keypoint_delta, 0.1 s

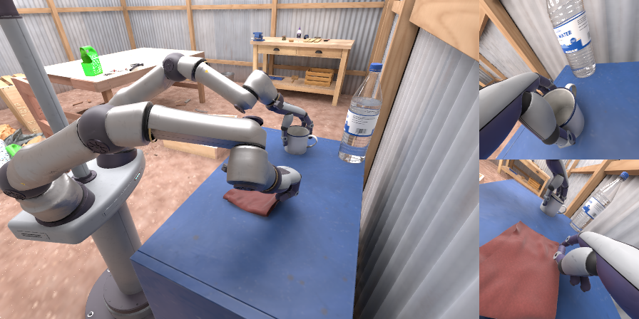R 107 454 492, 13 98 13, 68 -18 71, 0, tips 36 86 104, 29 124 133, 6 27 83, -11 25 77. L 204 414 777, 16 98 -12, -91 10 -40, 81, tips 16 -2 137, 27 -100 138, 5 -99 138, -16 -100 134. Camera 463, -1 54 84, 100 2 0

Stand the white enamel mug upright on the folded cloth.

R496505502t500500500i500500500m500500500r500500500 L500499500504501502496501498t500502500i500495500m500510500r501512500
